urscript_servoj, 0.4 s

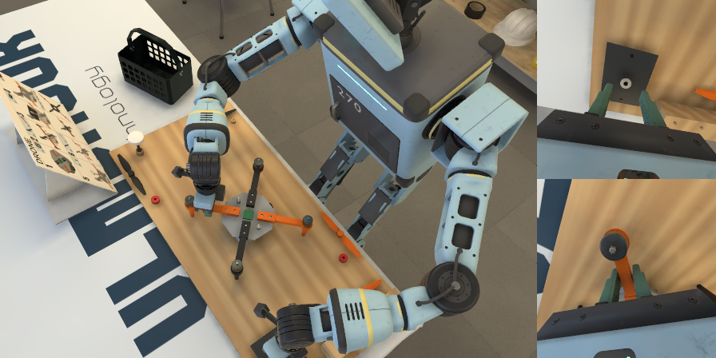R joints 78 22 -69 84 60 -94 101, 515 -108 824, 0 0 -100, -71 -71 0, 23. L joints 93 42 -86 72 -100 79 -60, 576 325 838, -1 0 -100, -100 0 1, 48. Torso joints 454. Base. Camera 815 453 1946, -37 -41 -83, -81 59 7
servoj([1.3638, 0.3766, -1.2074, 1.4676, 1.0395, -1.6342, 1.7628]) # right
rq_move(203) # right
servoj([1.6222, 0.7283, -1.4940, 1.2493, -1.7465, 1.3784, -1.0422]) # left
rq_move(143) # left
set_torso([0.454])
set_base([0.000, 0.000, 0.0000])

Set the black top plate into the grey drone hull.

servoj([1.3648, 0.3749, -1.2107, 1.4685, 1.0348, -1.6354, 1.7656]) # right
rq_move(157) # right
servoj([1.5676, 0.6781, -1.5086, 1.1672, -1.7736, 1.3144, -1.0635]) # left
set_base([0.000, 0.000, 0.0001])
